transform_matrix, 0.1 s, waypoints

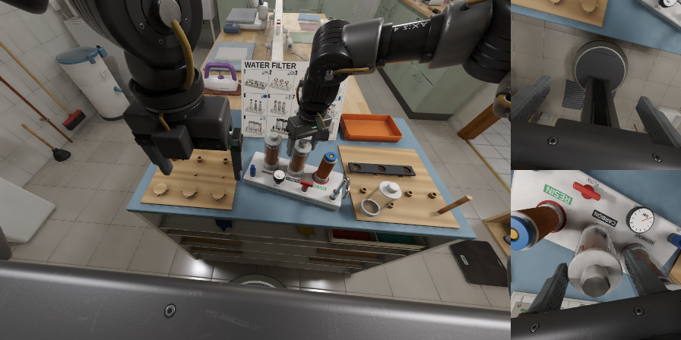R 535 -104 1035, 0 1 -100, -42 91 1, 70. L 297 110 1220, 0 0 -100, 0 -100 0, 110. Camera 124 6 1462, 59 5 -80, 9 -100 0
right matrix: -0.908 -0.419 -0.003 0.535 -0.419 0.908 0.005 -0.104 0.001 0.006 -1.000 1.035; gripper: 0.070
left matrix: 1.000 0.000 -0.001 0.297 0.000 -1.000 0.000 0.110 -0.001 0.000 -1.000 1.220; gripper: 0.110

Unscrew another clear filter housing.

right matrix: -0.902 -0.431 0.003 0.536 -0.431 0.902 -0.003 -0.104 -0.001 -0.004 -1.000 1.018; gripper: 0.073
